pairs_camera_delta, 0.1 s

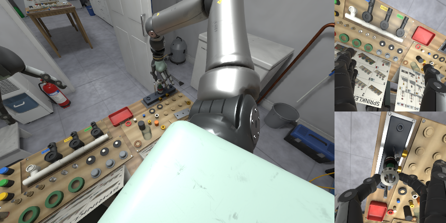R -48 -197 777, 0 61 79, 84 43 -33, 31, tips 0 -26 144, 23 86 142, 0 22 146, -23 80 145. L -388 -38 358, 0 62 79, 54 -66 52, 126, tips 0 76 145, 23 -74 147, 0 -74 147, -23 -74 147. Camera 622, 0 -62 -79

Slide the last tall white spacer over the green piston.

R: position x=+2 y=+2 z=+3 grip=-15 thumb thumb_x=+0 thumb_y=+6 thumb_z=-2 index index_x=+0 index_y=+3 index_z=-3 middle middle_x=+0 middle_y=-10 middle_z=-3 ring ring_x=+0 ring_y=+0 ring_z=+0 | L: position x=+0 y=+0 z=+0 rotation rx=+0.1 ry=+0.0 rz=+0.0
